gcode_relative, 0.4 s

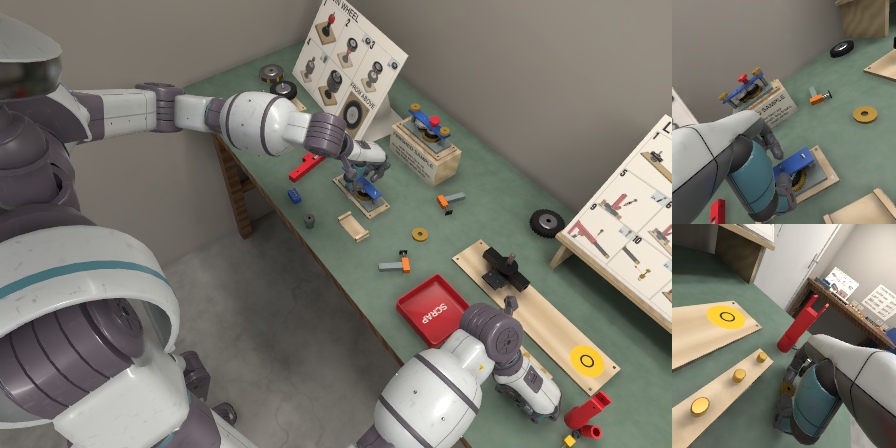R 625 -502 850, 0 -1 -100, 30 -96 1, 6, tips 24 39 132, 27 77 135, 9 53 83. L 680 121 904, -1 2 -100, -100 -5 1, 13, tips 24 -34 134, 26 -81 135, 9 -55 92. Base. Camera 152 -546 1855, 33 50 -80, 84 -55 0

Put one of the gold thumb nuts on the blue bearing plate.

T1 G91 G1 X0.1 Y3.5 Z33.0 A-1.0 B-1.4 C2.3 S0.0
T1 M100 (middle) 0.0 0.5 -1.4
T2 G91 G1 X-0.1 Y-0.1 Z25.5 A0.0 B0.0 C0.0 S13.5
